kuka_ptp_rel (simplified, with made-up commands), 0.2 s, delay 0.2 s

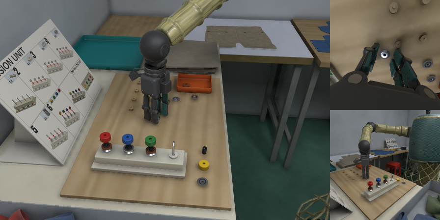R joints 96 12 69 86 -83 -71 -99, 762 125 834, 0 0 -100, -16 -99 0, 40. Torso joints 630. Base. Camera 374 843 1426, 36 -73 -58, -90 -44 0

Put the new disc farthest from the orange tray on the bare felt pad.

; hold
